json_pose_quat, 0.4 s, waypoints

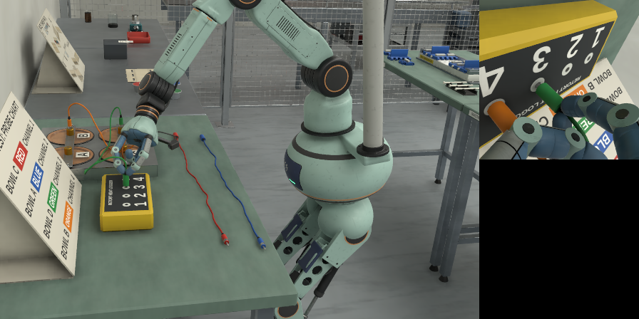R 572 250 89, 36 69 -62, 32 54 78, 18, tips 0 28 101, 7 7 144, -9 8 144. Base. Camera 641 1574 689, -24 -89 -39, -97 24 5
{"arm": {"position": [0.572, 0.250, 0.089], "rotation": [0.093, 0.230, 0.871, 0.423], "gripper": 0.018, "thumb": [0.000, 0.028, 0.101], "index": [0.007, 0.007, 0.144], "middle": [-0.009, 0.008, 0.144]}, "base": [0.000, 0.000, 0.000]}

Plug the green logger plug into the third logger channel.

{"arm": {"position": [0.571, 0.249, 0.076], "rotation": [0.091, 0.231, 0.872, 0.421], "gripper": 0.005, "thumb": [0.000, 0.028, 0.102], "index": [-0.005, 0.002, 0.137], "middle": [0.003, 0.003, 0.138]}}
